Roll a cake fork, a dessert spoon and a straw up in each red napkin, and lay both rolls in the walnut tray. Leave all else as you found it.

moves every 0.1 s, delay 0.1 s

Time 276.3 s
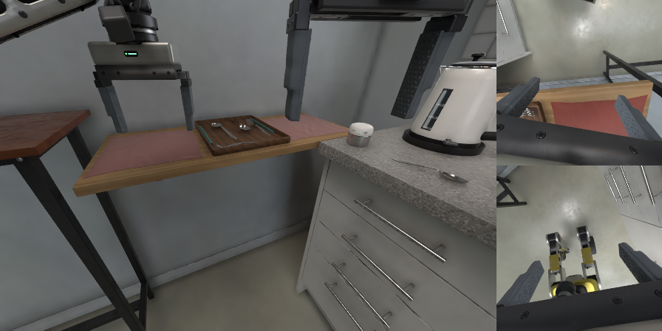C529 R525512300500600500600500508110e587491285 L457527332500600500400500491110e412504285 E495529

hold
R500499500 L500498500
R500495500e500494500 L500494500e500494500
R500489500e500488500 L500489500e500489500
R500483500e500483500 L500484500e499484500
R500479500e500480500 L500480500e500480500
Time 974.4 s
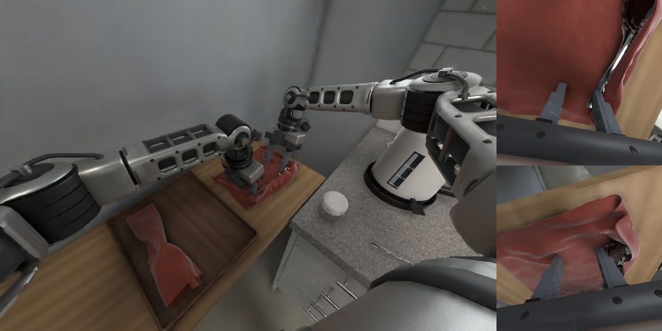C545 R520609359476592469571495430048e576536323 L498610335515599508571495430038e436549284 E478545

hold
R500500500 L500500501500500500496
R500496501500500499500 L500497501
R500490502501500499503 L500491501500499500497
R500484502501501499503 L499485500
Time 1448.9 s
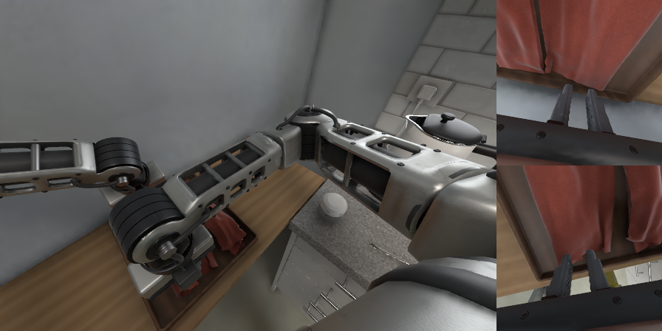C545 R470602277496600504574500567022e526550322 L431602321473592528428500431021e393525264 E478545

R499503498499501500500 L498503501
R500504498499502500500 L499504501499500499500
R500505498 L500505501
R500506498500501500500 L500505501
R500505499500501500500 L500504501
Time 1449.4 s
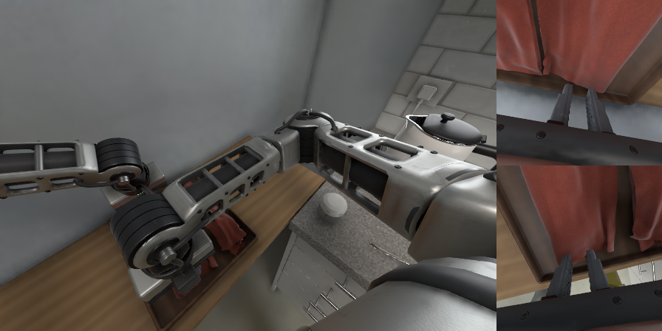C545 R469604276497600504575500566022e526552321 L431604321474593527428500431021e393527264 E478545

R501505500500501500500 L500504501
R501506500 L500504500
R500506500 L500504500
R499506500 L500504500
R499506499 L500505499499500500500
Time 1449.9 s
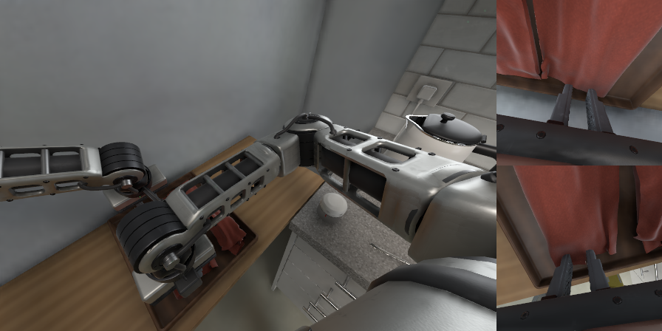C545 R470607276497600504576500565022e526554321 L431607322474593527428500431021e393528264 E478545

R500505499 L500505499
R500504500 L500503500
R500503500 L500502500
hold
hold
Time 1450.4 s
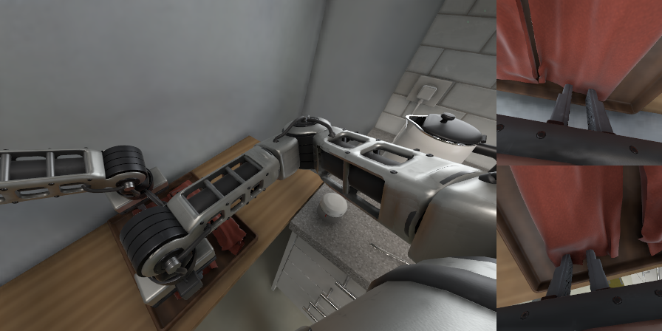C545 R470609276497600504576500565022e526554321 L431608321474593526428499431021e394529265 E478545

hold
hold
hold
R500500501
R499500501 L500500500
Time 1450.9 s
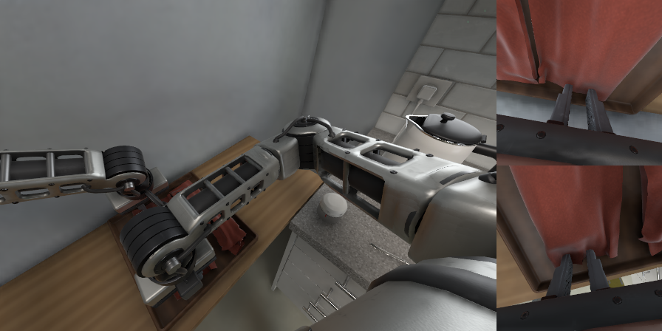C545 R470609276497600504576500565022e526554321 L431608321474593526428499431021e394529265 E478545

R498500501 L501501500
R497499501 L501503500
hold
L500502500
hold
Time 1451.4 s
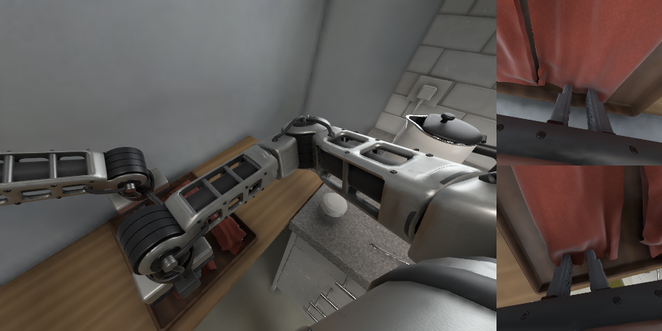C545 R469609276497600504576500565022e526554321 L431609321474593526428499431021e394529265 E478545

hold
hold
hold
R500501500
L500501500
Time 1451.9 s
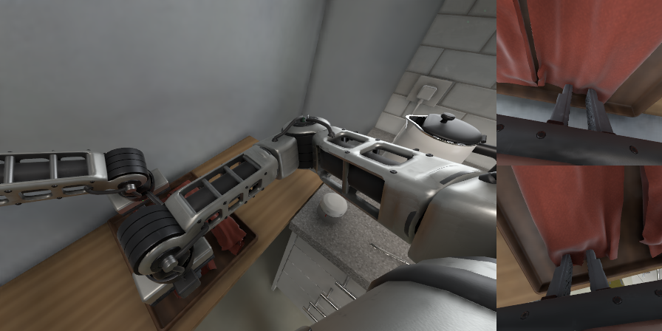C545 R469609276497600504576500565022e526554321 L431609321474593526428499431021e394529265 E478545

R500502500 L499502501
R500503501 L499503501
R500503501
R500503500 L499503500
hold
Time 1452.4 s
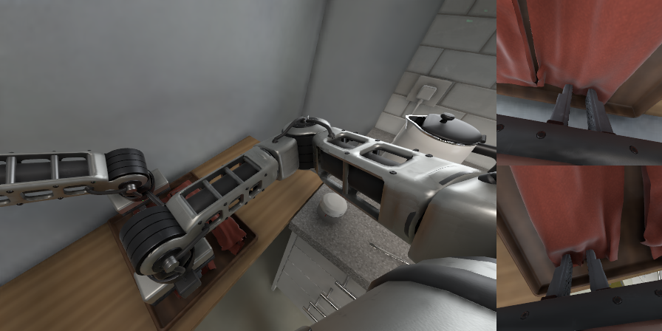C545 R468610277496600504576500565022e526555321 L431610322474593526428499431021e394530265 E478545

R500502500
hold
hold
hold
R500502500500500500495 L499503501500500500496
hold
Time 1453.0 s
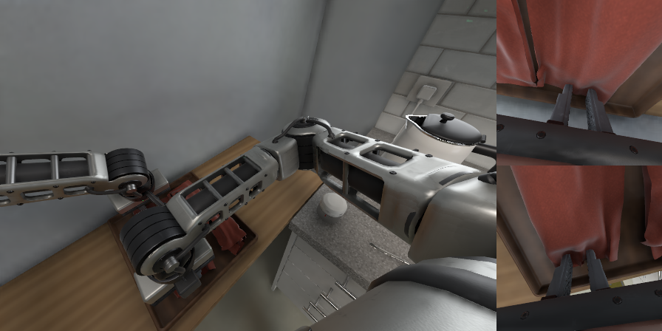C545 R468610277496600504576501565017e526555321 L431610322474593526428499431020e394530265 E478545

R501503501
L500503500
R501503501500500499497 L500503500500500499497
L500504501
R501502501500500499497 L500504501500500500496
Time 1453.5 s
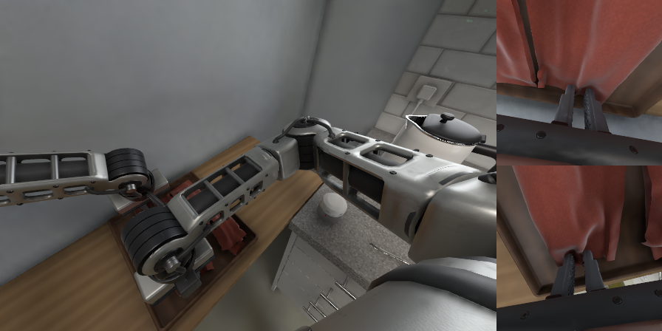C545 R468610277496600504576501565014e526555321 L431610322474593526428499431015e394530265 E478545

hold
R501503501500500499497 L500503501500500499497
R501503501
hold
L500503500500500500500
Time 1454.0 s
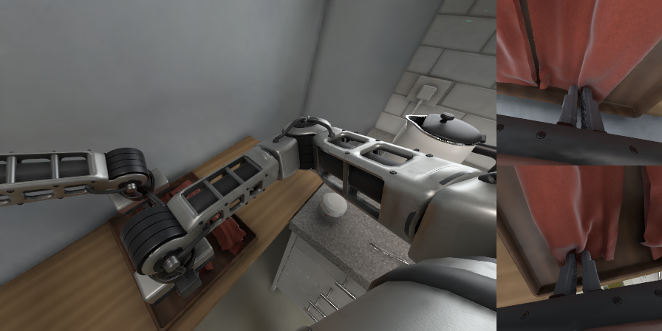C545 R469610277496600504576501565009e526555321 L431610322474593527428500431007e394530265 E478545

R501503501
hold
L500503500500500500505
R501503501500500499497 L500504500500500500497
R500503500500500499504 L500504500500500500497
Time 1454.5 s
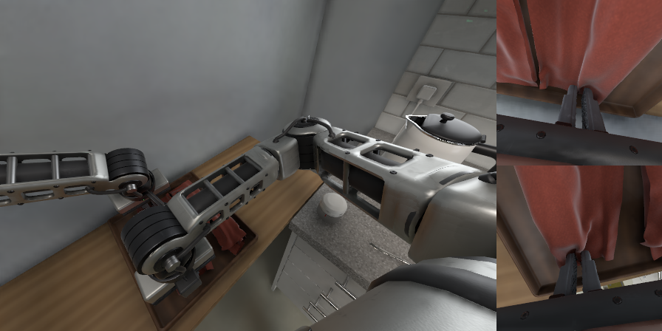C545 R469610277496600504576500565004e526555321 L431610322473593527428499431004e394530265 E478545

R499503499500500500490 L499503499
R499502499 L498504499499500499495
R499503499
hold
R499502499499500499500
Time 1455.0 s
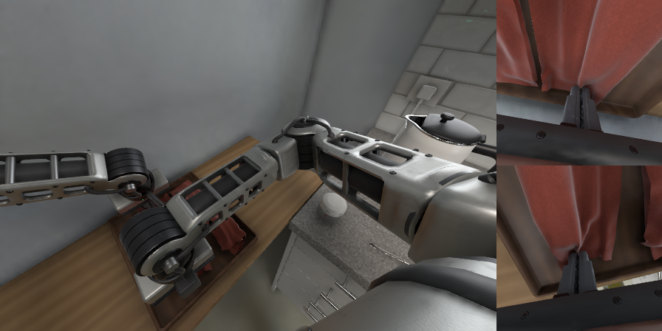C545 R468610277496600504576500565003e526555321 L431610322474593527428500431002e394530265 E478545

hold
hold
R500503500
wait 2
R500502499 L499503499
R500501499
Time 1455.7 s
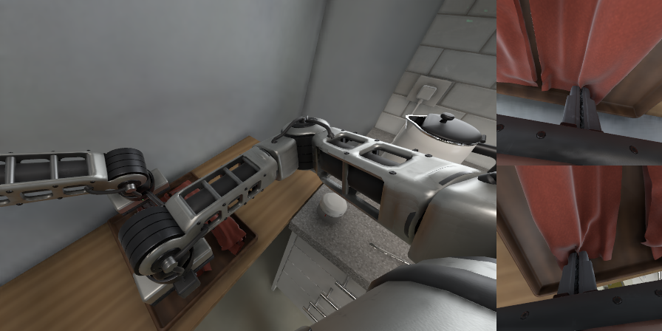C545 R468610277497600504576500565003e526555321 L431610322474593527428500431002e394530265 E478545

R500500499 L498502498
R500499499 L498500498
R500498499 L498499499
R500496499 L499497499
R499495499 L499495498
R498495499 L498495498
